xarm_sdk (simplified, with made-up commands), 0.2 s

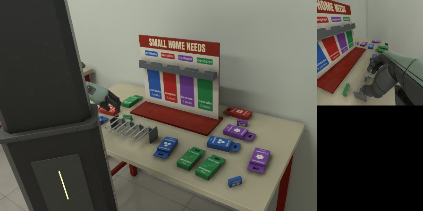R 355 -153 912, 37 -37 -85, -71 -71 0, 50, tips 20 21 148, 31 90 150, 8 91 150, -13 48 80. Base. Camera -857 -204 1522, 87 -12 -47, -18 -98 -9
arm.set_servo_cartesian([355.2, -152.8, 912.2, -179.7, -31.9, -45.3])
arm.set_gripper_position(371)
arm.move_thumb(19.7, 21.1, 148.4)
arm.move_index(30.5, 90.4, 149.7)
arm.move_middle(8.0, 90.5, 149.6)
arm.move_ring(-13.3, 48.5, 79.8)
base.move(0.0, 0.0, 0.0)

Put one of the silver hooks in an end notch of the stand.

arm.set_servo_cartesian([355.1, -152.8, 911.2, -179.7, -31.6, -45.3])
arm.set_gripper_position(352)
arm.move_thumb(19.7, 23.6, 148.5)
arm.move_index(30.5, 89.0, 149.7)
arm.move_middle(8.0, 88.5, 149.6)
arm.move_ring(-13.3, 48.3, 80.3)
